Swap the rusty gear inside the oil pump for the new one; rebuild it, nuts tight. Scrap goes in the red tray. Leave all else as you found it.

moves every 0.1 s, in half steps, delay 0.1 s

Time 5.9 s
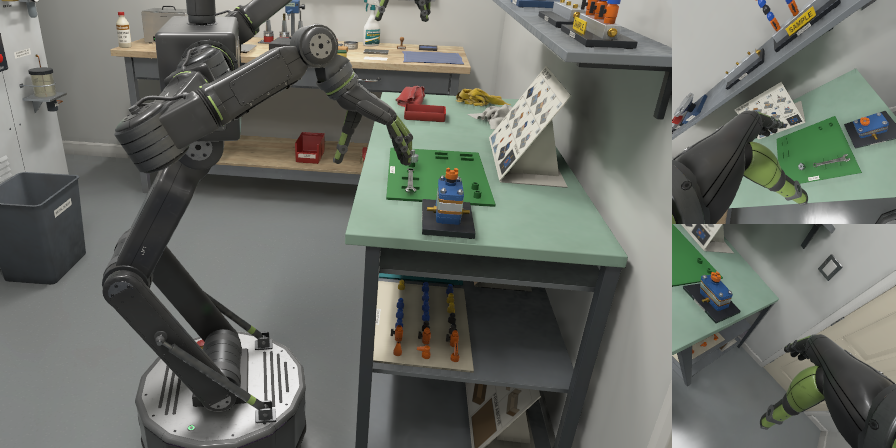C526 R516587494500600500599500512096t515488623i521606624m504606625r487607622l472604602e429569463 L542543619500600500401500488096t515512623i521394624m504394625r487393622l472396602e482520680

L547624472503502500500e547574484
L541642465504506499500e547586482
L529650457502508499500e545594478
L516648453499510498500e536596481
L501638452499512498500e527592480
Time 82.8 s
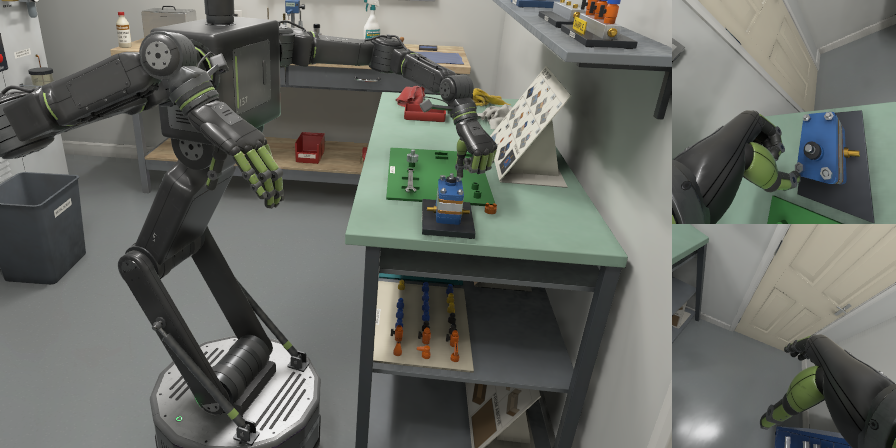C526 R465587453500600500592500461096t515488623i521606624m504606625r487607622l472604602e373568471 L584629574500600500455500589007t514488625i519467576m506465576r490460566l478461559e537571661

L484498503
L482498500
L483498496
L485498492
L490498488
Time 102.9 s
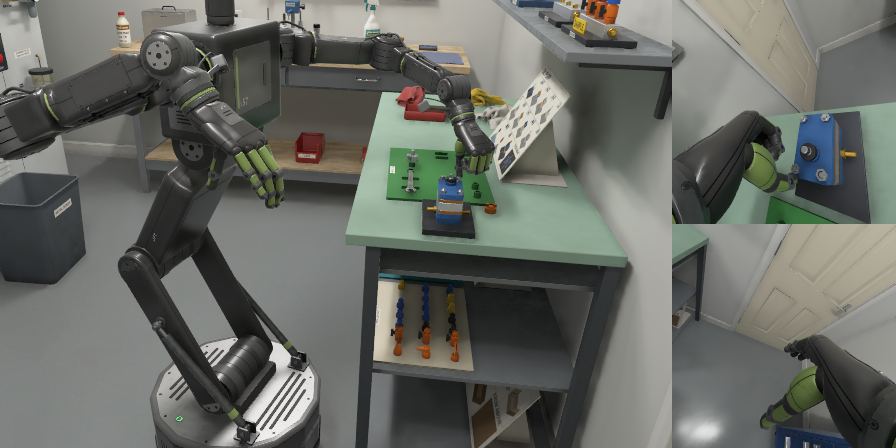C526 R465587454500600500592500461096t515488623i521606624m504606625r487607622l472604602e373569471 L582629574500600500455500589008t510489624i519467576m506465576r490460566l478461559e536569662

hold
hold
L494498492
L488496486
L484494484
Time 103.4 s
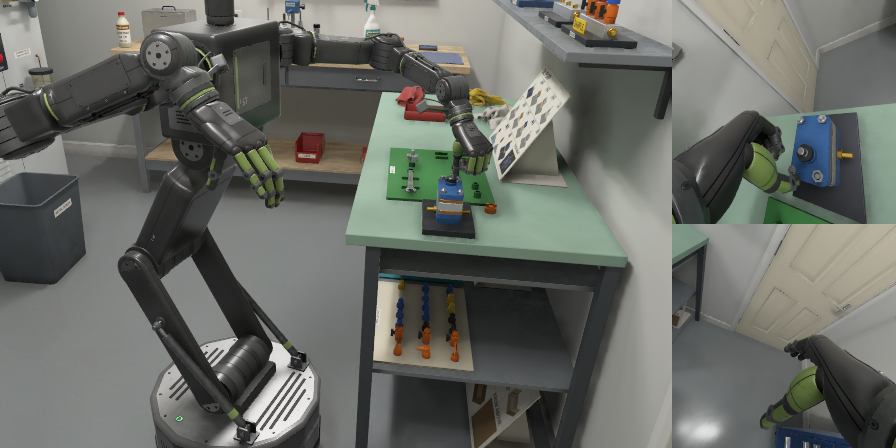C526 R465587453500600500592500461096t515488623i521606624m504606625r487607622l472604602e373569470 L581629573500600500455500589011t512492624i519467576m506465576r490460566l478461559e536569662

L483492488e502492496
L484488503e498486510
L492490525
L500496528
L508498522
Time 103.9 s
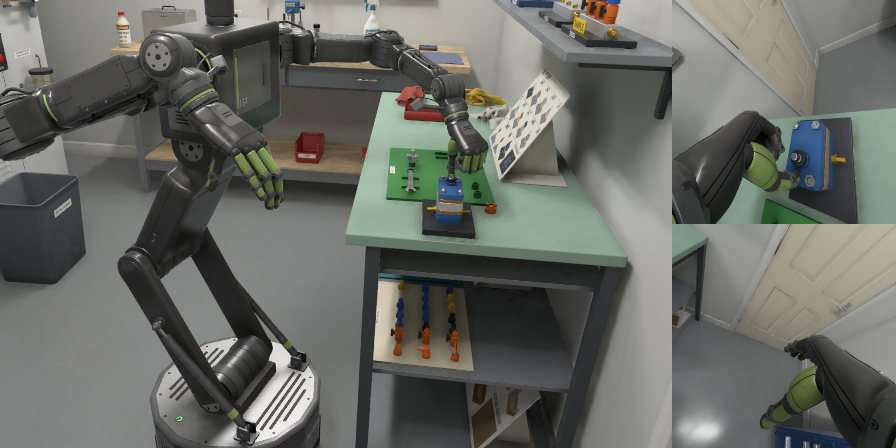C526 R465587453500600500592500461096t515488623i521606624m504606625r487607622l472604602e373569470 L578628573500600500455500589006t515487625i519467576m506465576r490460566l478461559e536568663

hold
L502500506
L500498503
hold
hold
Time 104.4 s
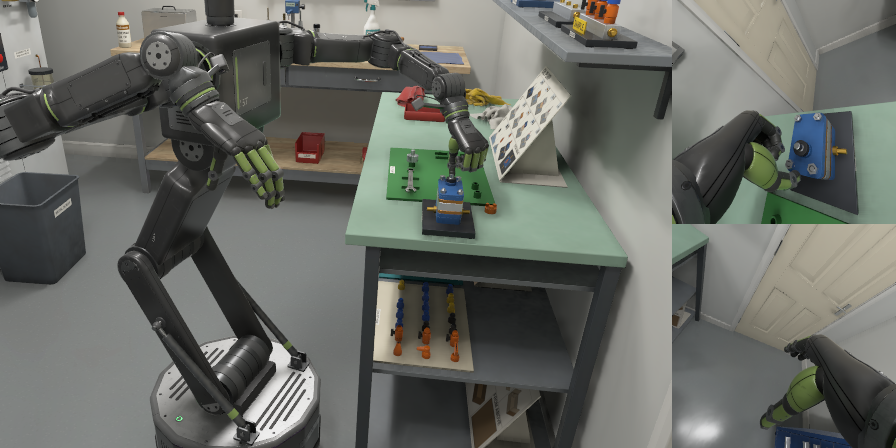C526 R465587453500600500592500461096t515488623i521606624m504606625r487607622l472604602e373569470 L579628576500600500455500589006t515487625i519467576m506465576r490460566l478461559e535568665

L496498495
L495500488
L502504483
L510506484
L513502497
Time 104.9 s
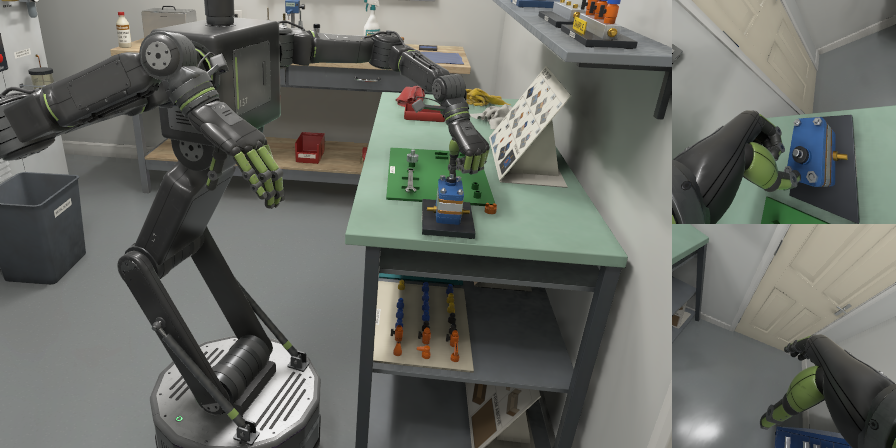C526 R465587453500600500592500461096t515488623i521606624m504606625r487607622l472604602e373569470 L580629572500600500455500589008t516489625i519467576m506465576r490460566l478461559e537569662

L515500511
L519500513
L522498510
L515494518
L506490526
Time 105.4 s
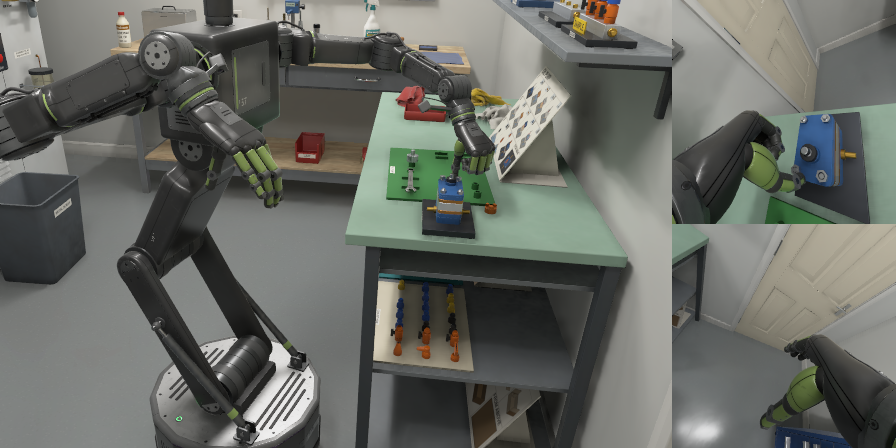C526 R465587453500600500592500461096t515488623i521606624m504606625r487607622l472604602e374569470 L583629574500600500455500589011t518492625i519467576m506465576r490460566l478461559e537569661

L505494512
L505502493
L493504485
L478502487
L474498485
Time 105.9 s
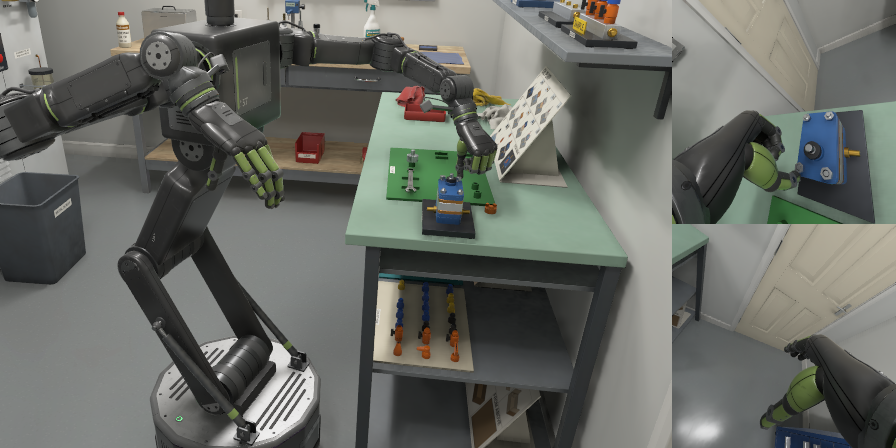C526 R465587453500600500592500461096t515488623i521606624m504606625r487607622l472604602e373569470 L583629574500600500455500589007t511488624i519467576m506465576r490460566l478461559e537569662

L476498484
L477496482
L480492488
L484488503
L495490525e494486521
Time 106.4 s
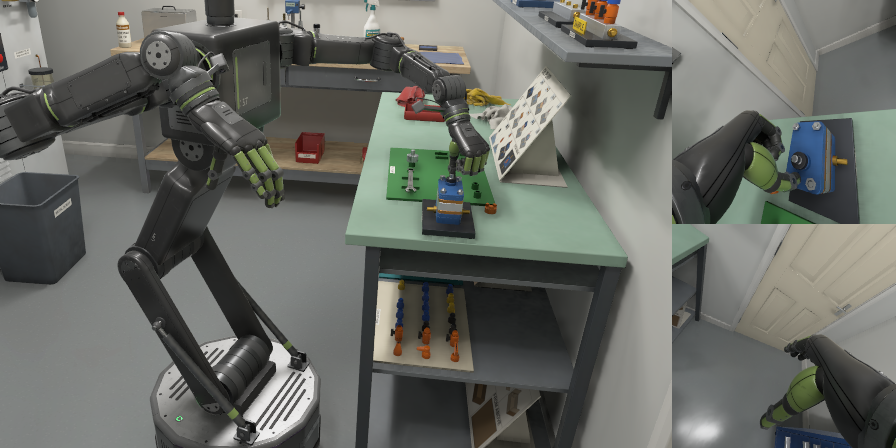C526 R465587453500600500592500461096t515488623i521606624m504606625r487607622l472604602e373569470 L578628571500600500455500589007t514488625i519467576m506465576r490460566l478461559e537569661

L515494534e496492514
L537498532
L536506512
L521508491
L496506483
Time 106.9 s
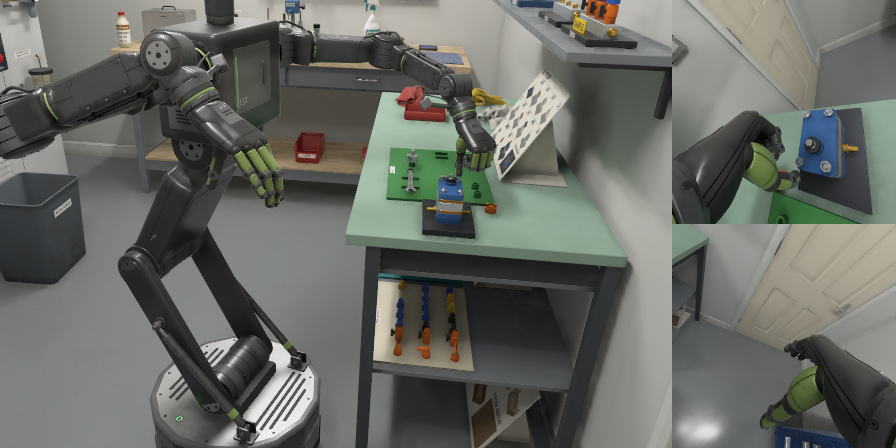C526 R465587454500600499592500461096t515488623i521606624m504606625r487607622l472604602e373569470 L584628576500600500455500589006t515487625i519467576m506465576r490460566l478461559e536568663

L477500485
L473498486
L477496485
L482494484
L483492488
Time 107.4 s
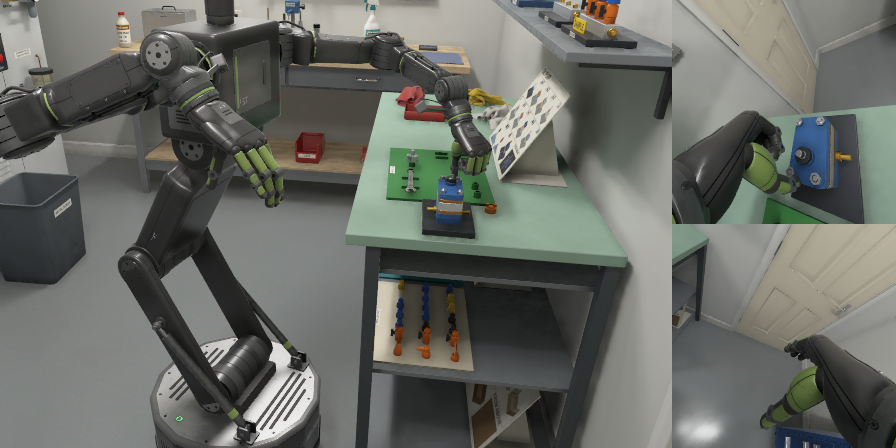C526 R465587454500600499592500461096t515488623i521606624m504606625r487607622l472604602e373569471 L580629572500600500455500589011t512492624i519467576m506465576r490460566l478461559e537569661

L484490503
L495490525
L517492536
L537498532
L536506512
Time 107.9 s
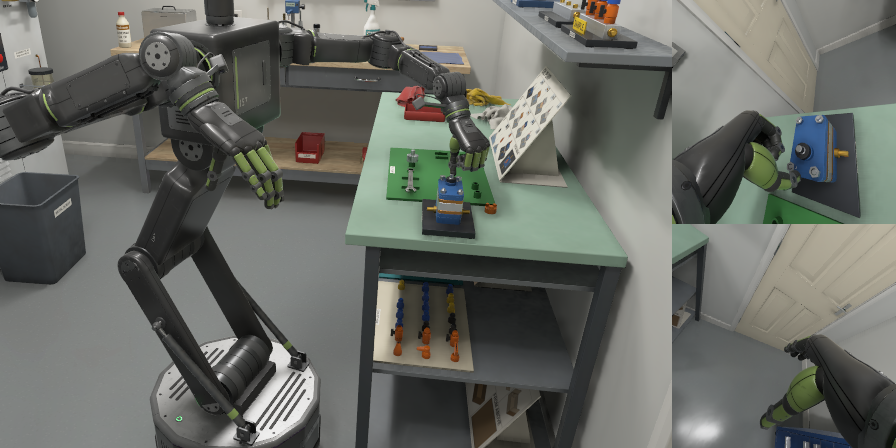C526 R465587453500600500592500461096t515488623i521606624m504606625r487607622l472604602e373569470 L582627576500600500455500589006t515487625i519467576m506465576r490460566l478461559e536568664

L521508491
L500504484
L484500490
L479498494e502490499
L481498495
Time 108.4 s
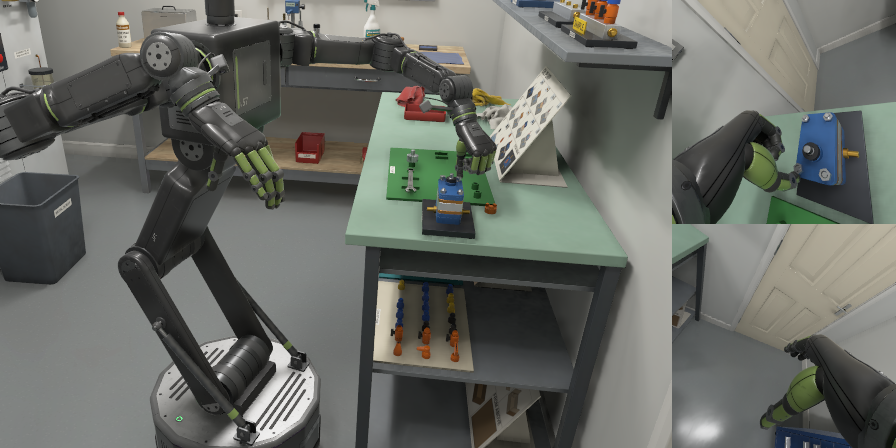C526 R465587453500600500592500461096t515488623i521606624m504606625r487607622l472604602e373569471 L583629574500600500455500589008t512489624i519467576m506465576r490460566l478461559e537569662

L488498495
L495498497
hold
hold
L492496506
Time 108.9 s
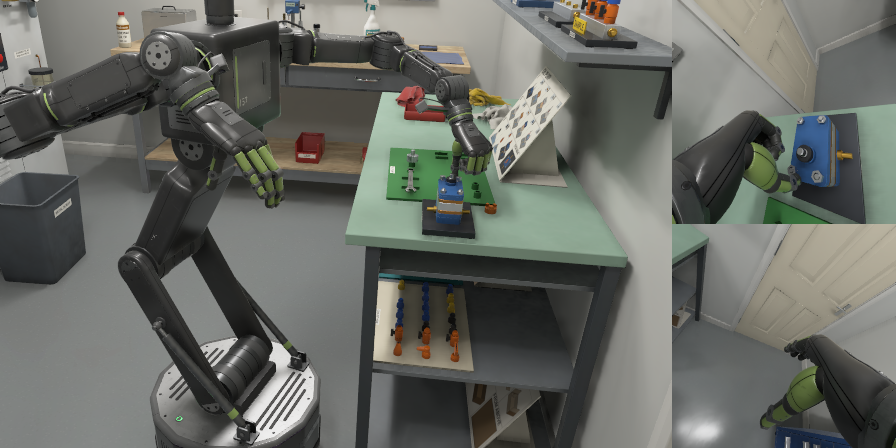C526 R465587453500600500592500461096t515488623i521606624m504606625r487607622l472604602e373569470 L581629573500600500455500589010t514491625i519467576m506465576r490460566l478461559e537568662

L486494512
L487492513
L493492514
hold
hold
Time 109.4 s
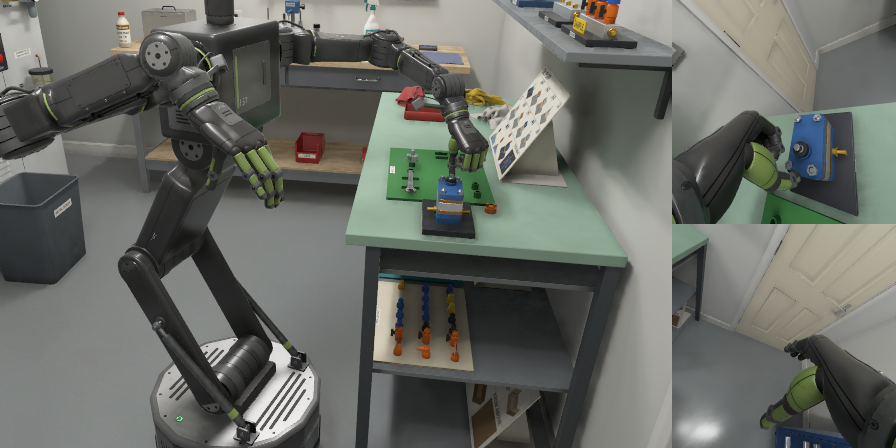C526 R465587453500600500592500461096t515488623i521606624m504606625r487607622l472604602e373569471 L579628575500600500455500589006t515487625i519467576m506465576r490460566l478461559e536568665

hold
L500476503
L498454501500498500500
L499452493500486500500
L500466484500476500500
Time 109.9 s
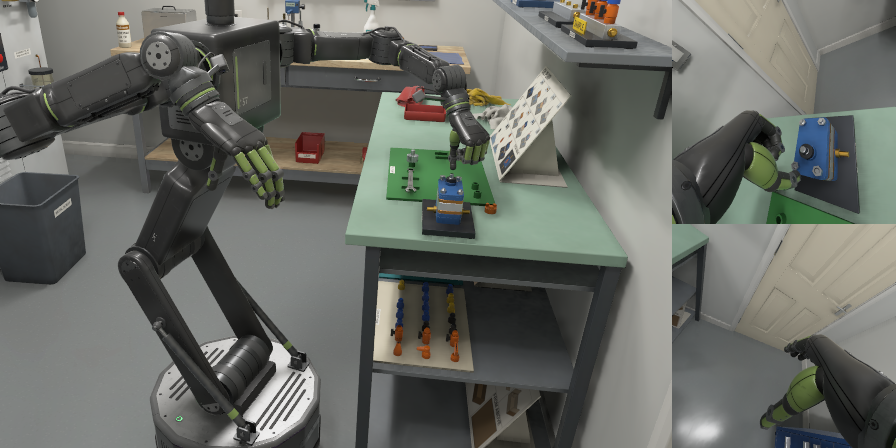C526 R465587453500600500592500461096t515488623i521606624m504606625r487607622l472604602e373569471 L579621575500600500451500587006t515487625i519467576m506465576r490460566l478461559e536565665

L500482479500470500500
L502492477500466500500
L501496476500464500500
L501496476499464498500e510490468
L500498479499464498500e510492465
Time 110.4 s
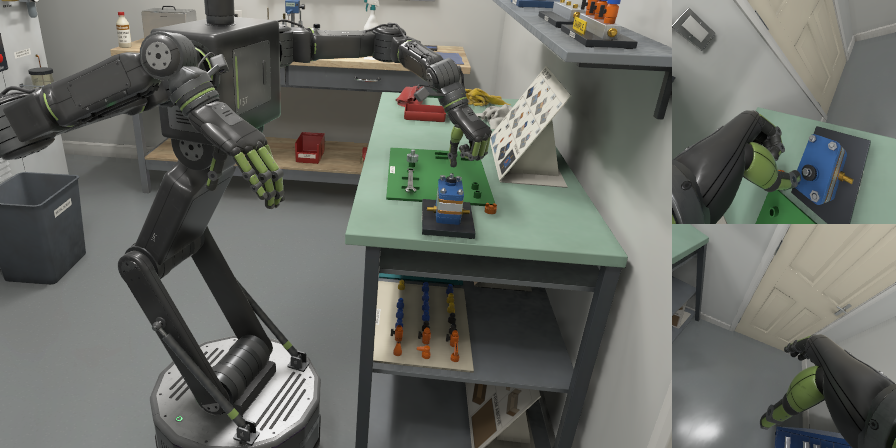C526 R465587453500600500592500461096t515488623i521606624m504606625r487607622l472604602e373569470 L580619569500600500429500570006t515487625i519467576m506465576r490460566l478461559e538563660

L499498480499464498500e509494467
L498498478500464500500
L499496480500464500500
L499498480500464500500
L497498481499464498500
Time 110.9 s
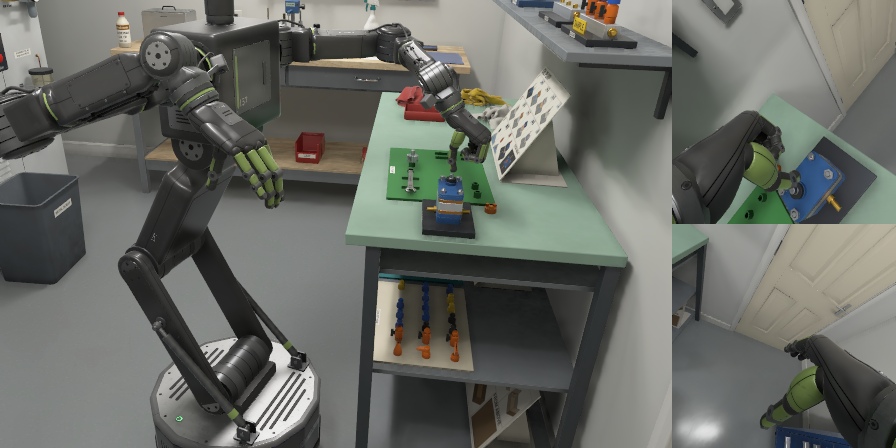C526 R465587453500600500592500461096t515488623i521606624m504606625r487607622l472604602e373569471 L580618562500600500408500540006t515487625i519467576m506465576r490460566l478461559e540561648

L496498480499464498500
L495502481500466500500
L495520488500476500500
L498536494500486500500e501516473
L498538501e500514484
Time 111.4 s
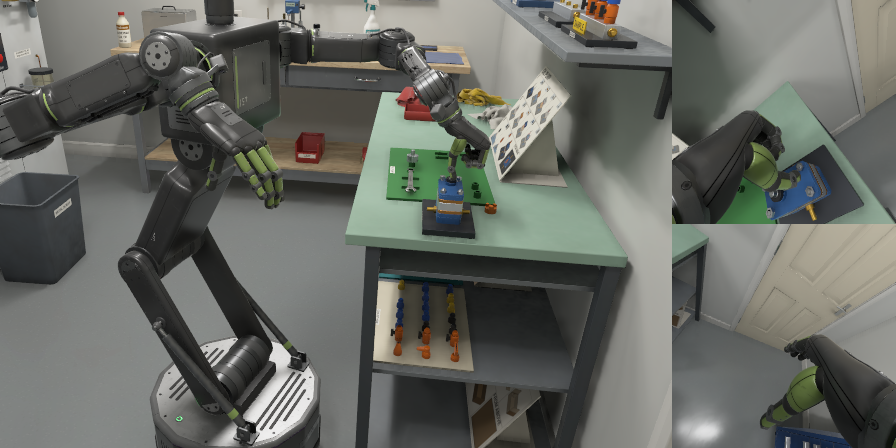C526 R465587453500600500592500461096t515488623i521606624m504606625r487607622l472604602e373569471 L579623557500600500401500515006t515487625i519467576m506465576r490460566l478461559e541564638

L500530503
L500516503
L497506503
hold
hold
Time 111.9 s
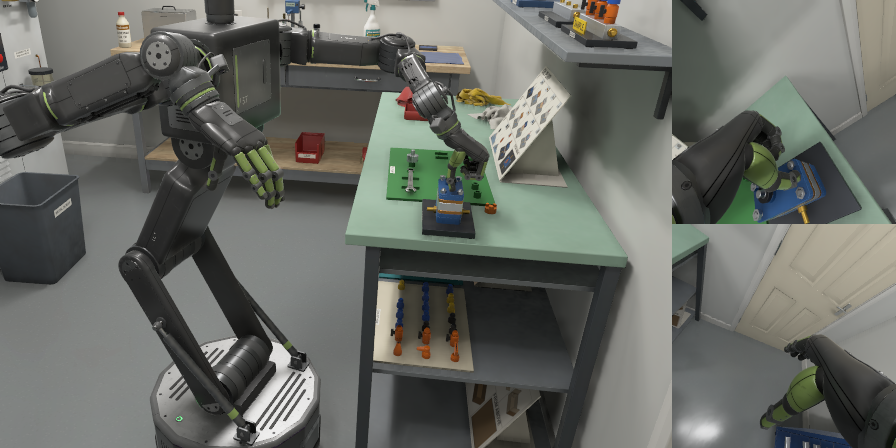C526 R465587453500600500592500461096t515488623i521606624m504606625r487607622l472604602e373568471 L579627557500600500401500515006t515487625i519467576m506465576r490460566l478461559e541566637

L500498503
hold
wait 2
L506500516
L513502528
L522506520
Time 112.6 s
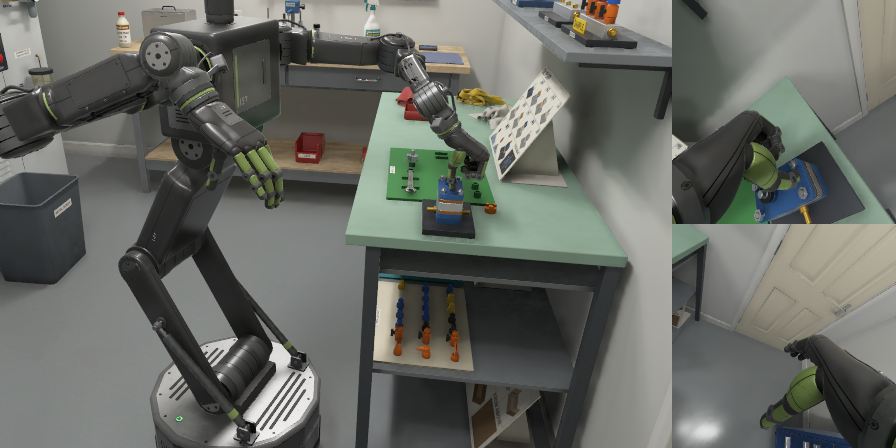C526 R465587453500600500592500461096t515488623i521606624m504606625r487607622l472604602e373568471 L581628560500600500401500515006t515487625i519467576m506465576r490460566l478461559e541566639

L525508505
L512504495
L495500494
L491500492
L493500488
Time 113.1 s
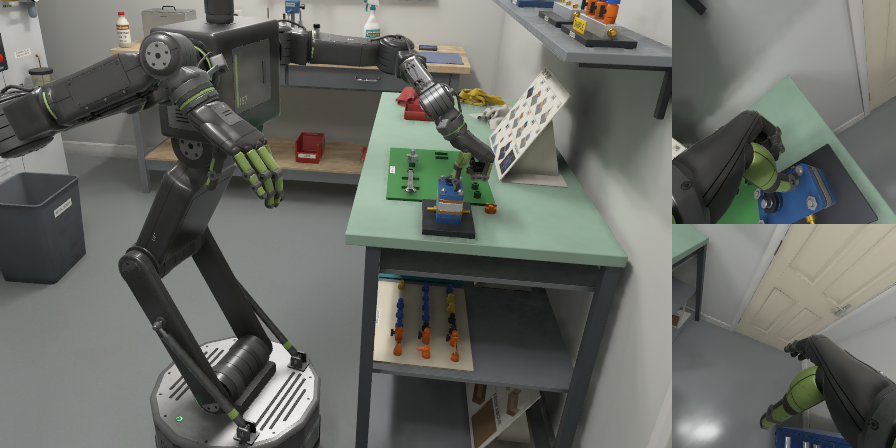C526 R465587453500600500592500461096t515488623i521606624m504606625r487607622l472604602e373568471 L583629560500600500401500515008t511489624i519467576m506465576r490460566l478461559e541567638

L494500487
L497500484
L505500488
L505498491
L493494495
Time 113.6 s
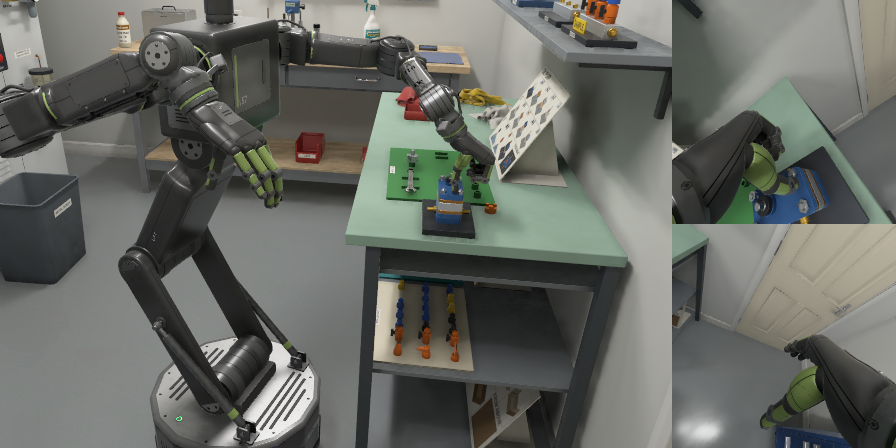C526 R465587453500600500592500461096t515488623i521606624m504606625r487607622l472604602e373568471 L583629556500600500401500515013t512494624i519467576m506465576r490460566l478461559e541567635

L481492503
L485492523e501490520
L496494539e500488531
L513500528
L522506505500500500500
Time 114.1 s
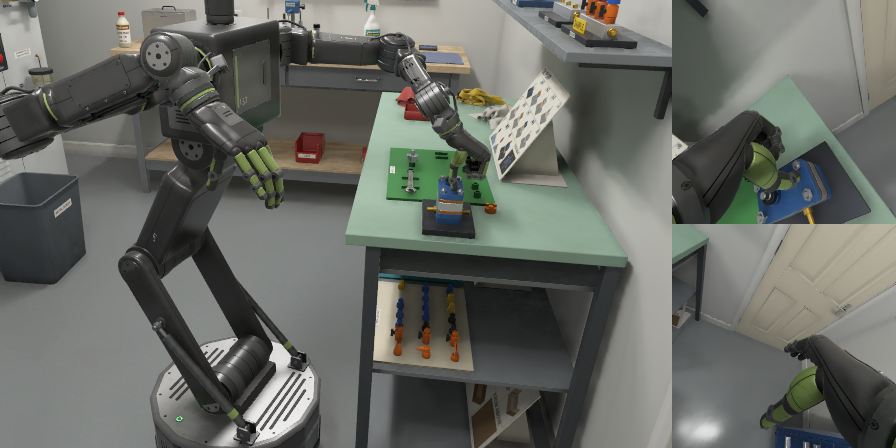C526 R465587453500600500592500461096t515488623i521606624m504606625r487607622l472604602e373568471 L581628560500600500401500515006t515487625i519467576m506465576r490460566l478461559e541566639

L510508494
L496502493
L492500494
L492500491
L495500488
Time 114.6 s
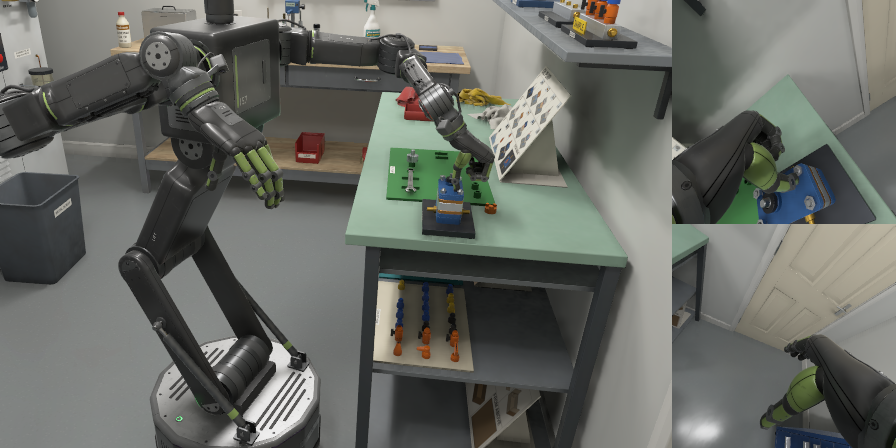C526 R465587453500600500592500461096t515488623i521606624m504606625r487607622l472604602e373568471 L583629559500600500401500515008t510489624i519467576m506465576r490460566l478461559e541566637

L498500486
L501500486
L504500489
L492498496
L478492505
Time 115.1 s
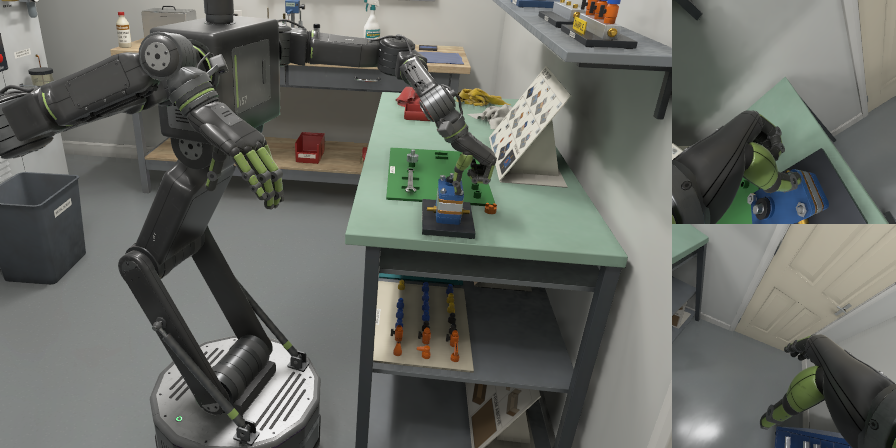C526 R465587453500600500592500461096t515488623i521606624m504606625r487607622l472604602e373568471 L582629555500600500401500515007t515488625i519467576m506465576r490460566l478461559e541567634

L484490524
L499494540
L516502528
L522506505
L512504493
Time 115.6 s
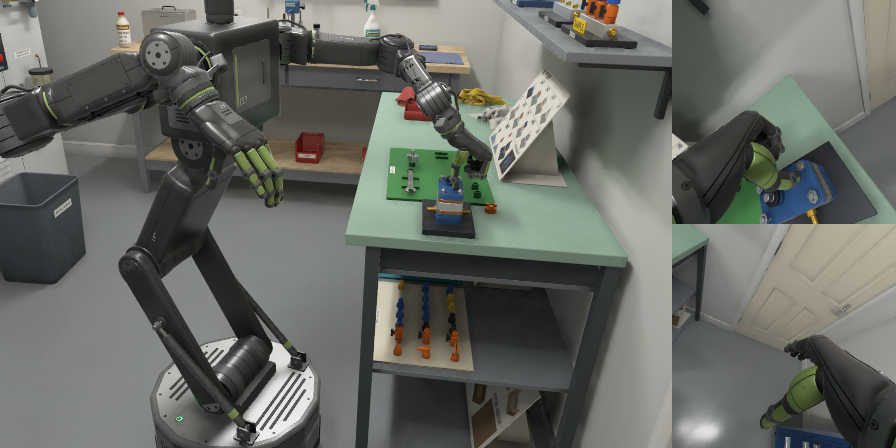C526 R465587454500600499592500461096t515488623i521606624m504606625r487607622l472604602e373568471 L583629561500600500401500514007t514488625i519467576m506465576r490460566l478461559e541567639

L496500493
L491500492
L492500491
L495500488
L498500486e500494482
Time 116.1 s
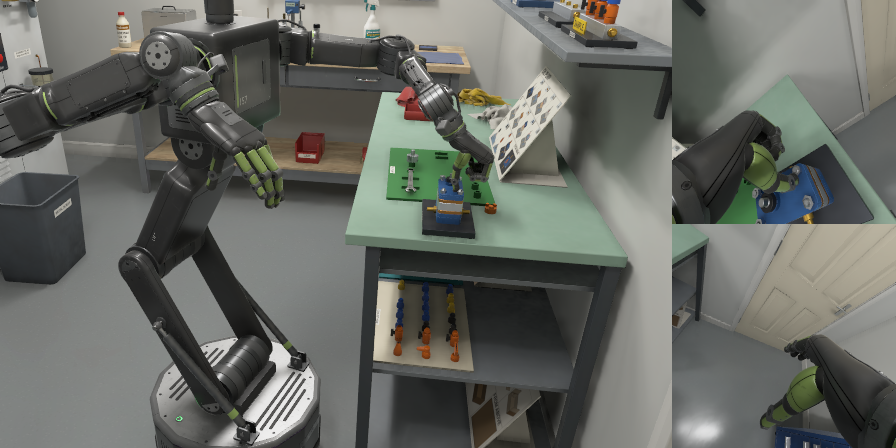C526 R465587453500600500592500461096t515488623i521606624m504606625r487607622l472604602e373568471 L583629559500600500401500515009t510490624i519467576m506465576r490460566l478461559e541567637

L504500486
L507498489
L493496495
L480492504
L485492526
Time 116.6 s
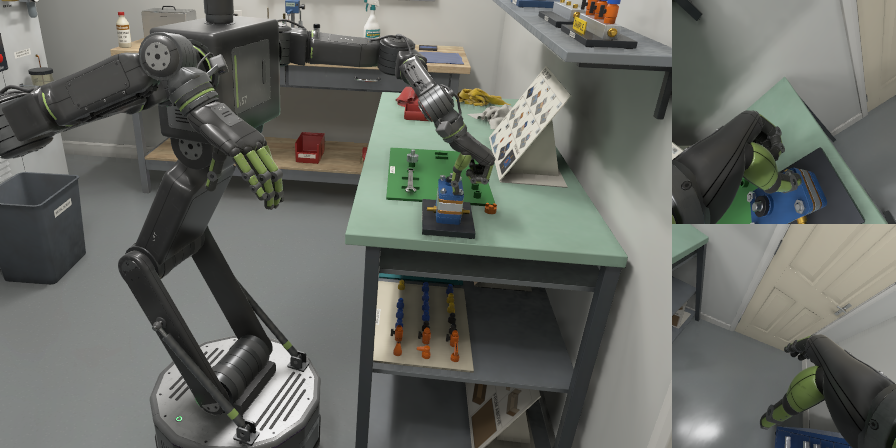C526 R465587453500600500592500461096t515488623i521606624m504606625r487607622l472604602e373568471 L581628556500600500401500515007t515488625i519467576m506465576r490460566l478461559e541566635

L499494540
L513500528
L517506504
L508504488
L496500483
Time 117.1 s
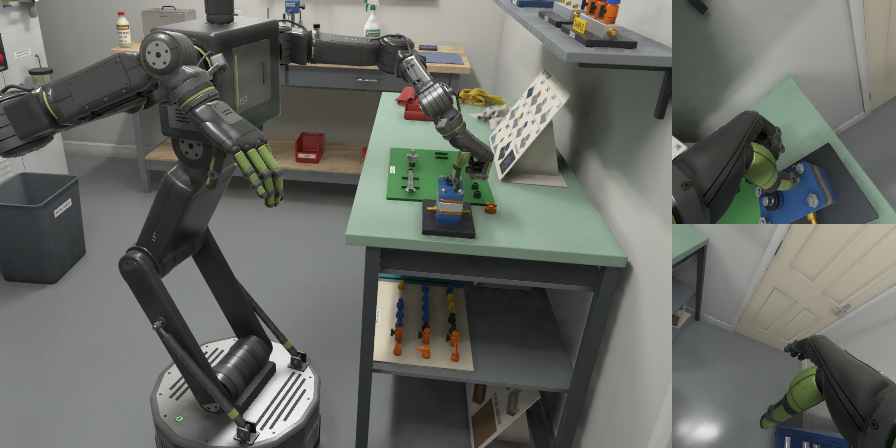C526 R465587453500600500592500461096t515488623i521606624m504606625r487607622l472604602e373568471 L583629560500600500401500515009t512490624i519467576m506465576r490460566l478461559e541567638

L495500481
L499500480
L490494488
L477490498
L480490507
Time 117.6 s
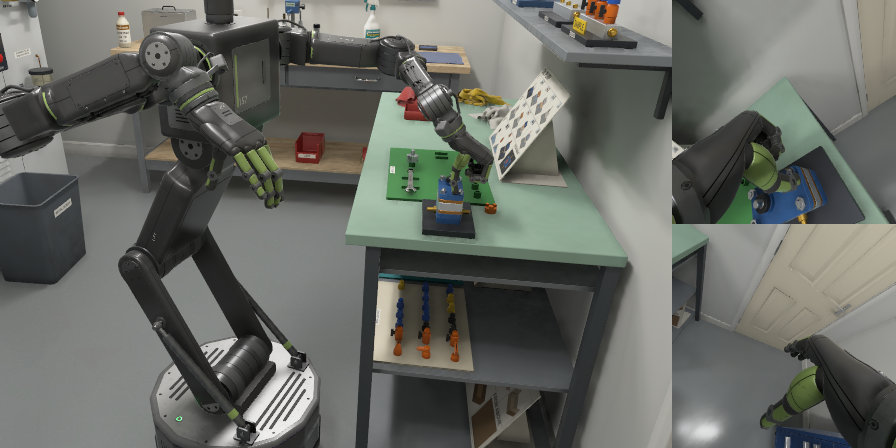C526 R465587453500600500592500461096t515488623i521606624m504606625r487607622l472604602e373568471 L580628556500600500401500515007t515488625i519467576m506465576r490460566l478461559e541567635

L489494512
L496496511
L498498507
hold
hold
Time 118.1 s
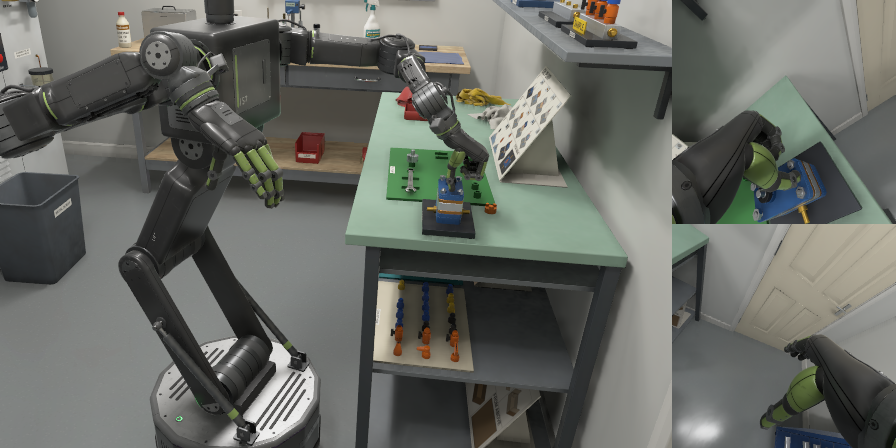C526 R465587453500600500592500461096t515488623i521606624m504606625r487607622l472604602e373568471 L579627557500600500401500515006t515487625i519467576m506465576r490460566l478461559e541567637

L506500516e501492507
L513500528
L519502520
L521504503
L508506491
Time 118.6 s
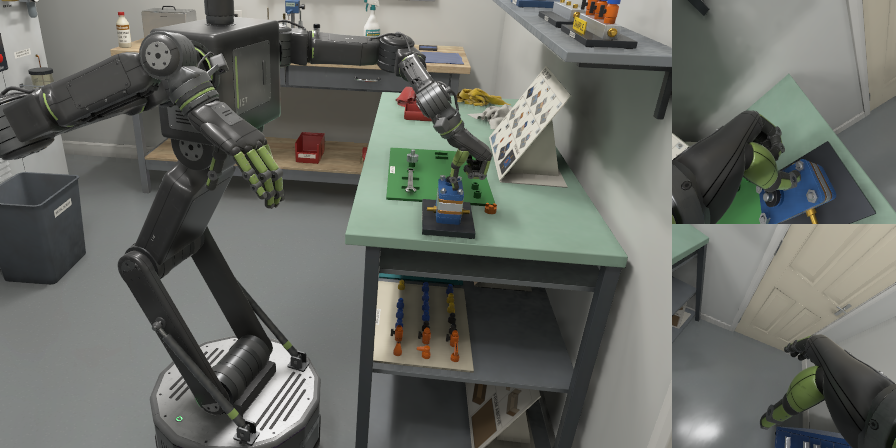C526 R465587454500600500592500461096t515488623i521606624m504606625r487607622l472604602e373569471 L583629560500600500401500515007t515488625i519467576m506465576r490460566l478461559e541566639

L494500484
L495500481
L499500480
L491496486
L483492498
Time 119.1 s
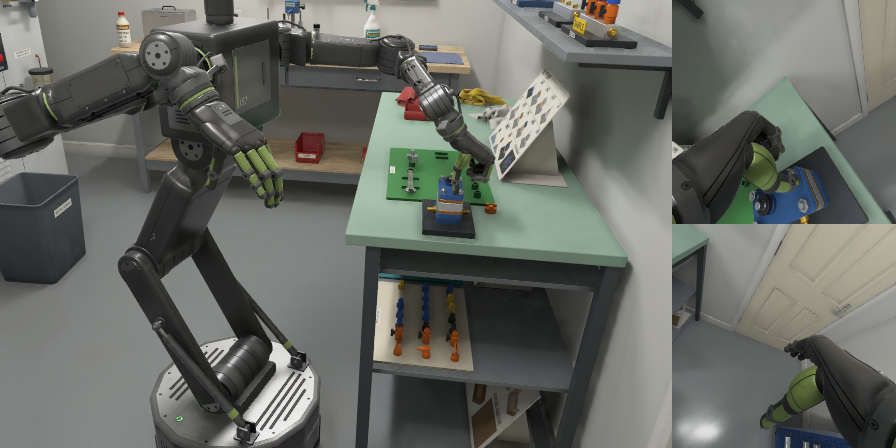C526 R465587453500600500592500461096t515488623i521606624m504606625r487607622l472604602e373569471 L582629556500600500401500515008t514489625i519467576m506465576r490460566l478461559e541567635

L487492522
L499496540
L514502530
L518506506
L508504488
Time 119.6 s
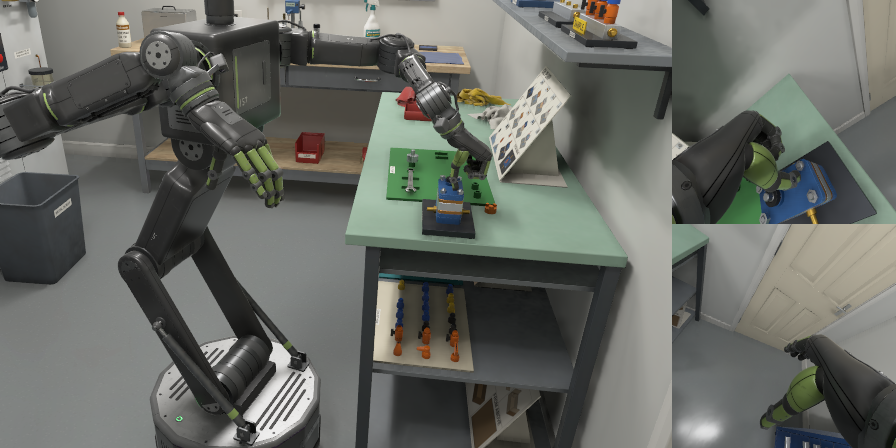C526 R465586454500600499592500461096t515488623i521606624m504606625r487607622l472604602e373569471 L583629561500600500401500514007t514488625i519467576m506465576r490460566l478461559e541567639

L496500483
L495500481
L499498480e501494476
L493494485
L485492497
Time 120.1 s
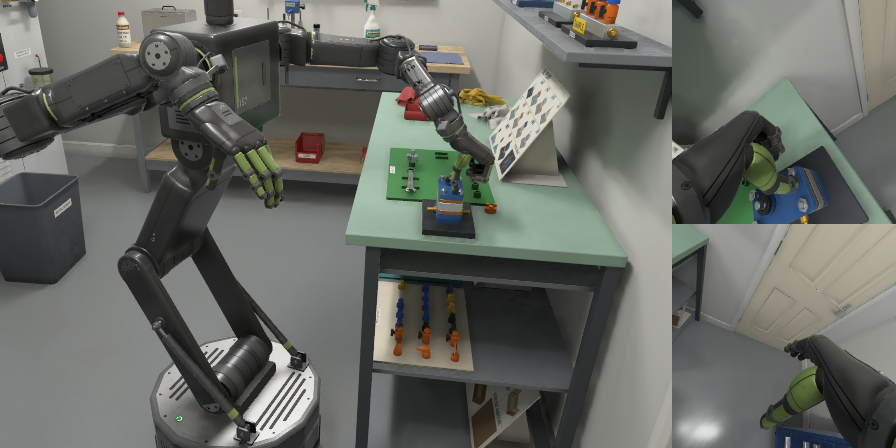C526 R465587453500600500592500461096t515488623i521606624m504606625r487607622l472604602e373569470 L582629556500600500401500515012t512493624i519467576m506465576r490460566l478461559e541567635

L487494522
L499496540
L513500531
L518504506
L508504488
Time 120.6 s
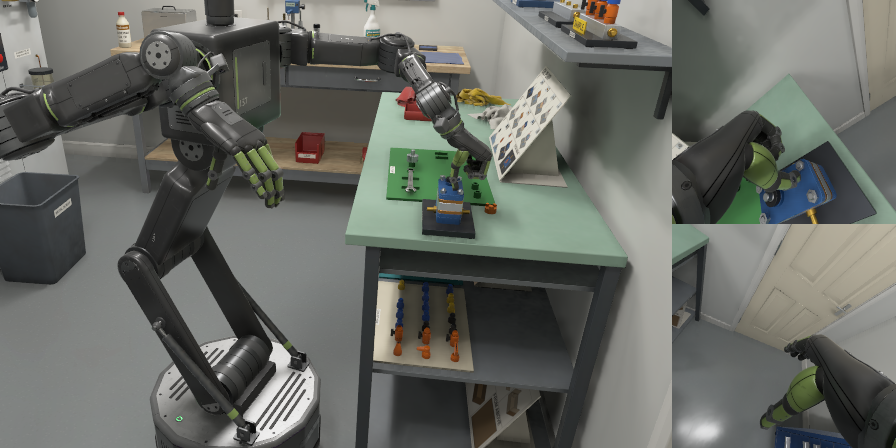C526 R465586454500600499592500461096t515488623i521606624m504606625r487607622l472604602e373569470 L583629561500600500401500515007t515488625i519467576m506465576r490460566l478461559e541566639

L496500483
L495498481
L499498480
L490496485
L482494500
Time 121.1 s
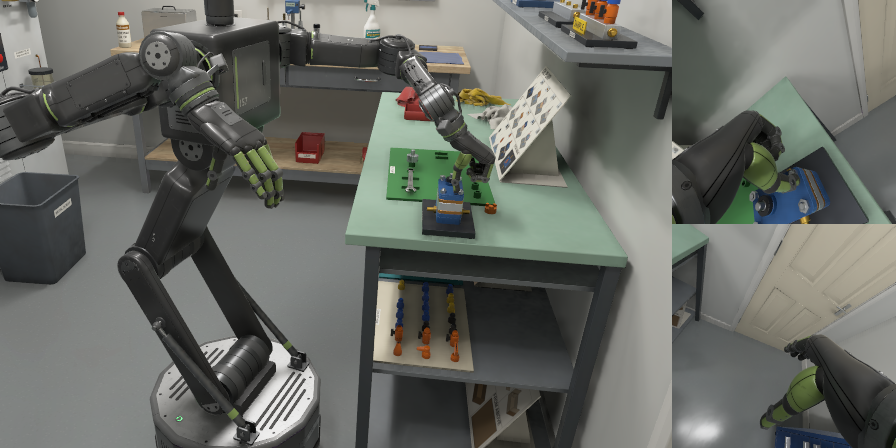C526 R465587453500600500592500461096t515488623i521606624m504606625r487607622l472604602e373569470 L582628556500600500401500515007t514488625i519467576m506465576r490460566l478461559e541567635

L487494522
L499496540
L513502528e500494516
L519504505
L508502488
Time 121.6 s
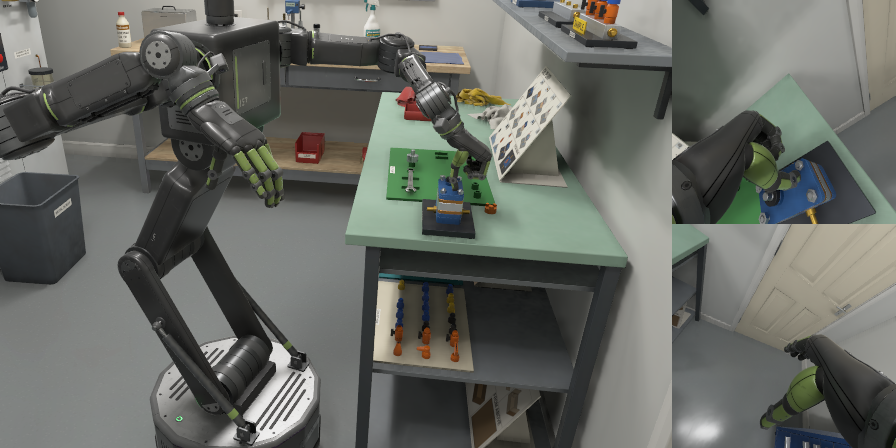C526 R465586454500600499592500461096t515488623i521606624m504606625r487607622l472604602e373569470 L583629560500600500401500515007t514488625i519467576m506465576r490460566l478461559e541566639

L494502484
L496500483
L500498482
L493494485
L483492496
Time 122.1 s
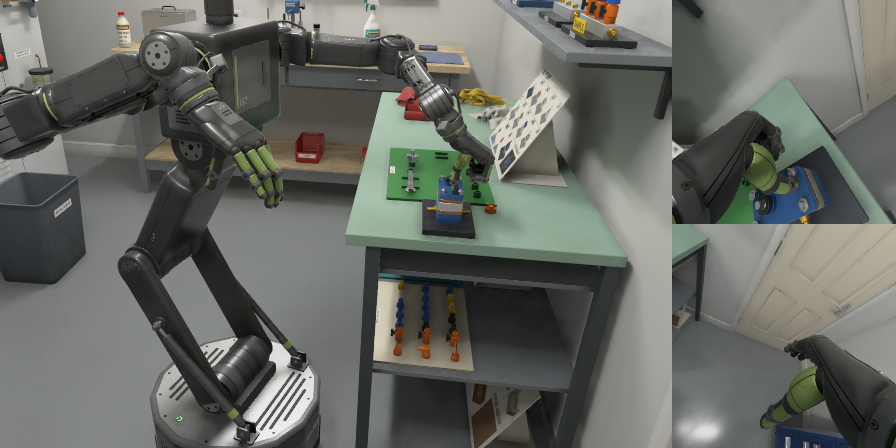C526 R465587453500600500592500461096t515488623i521606624m504606625r487607622l472604602e373569470 L582629556500600500401500515010t513491624i519467576m506465576r490460566l478461559e541566635

L488492520
L499496540
L513500531
L518506506
L508504488
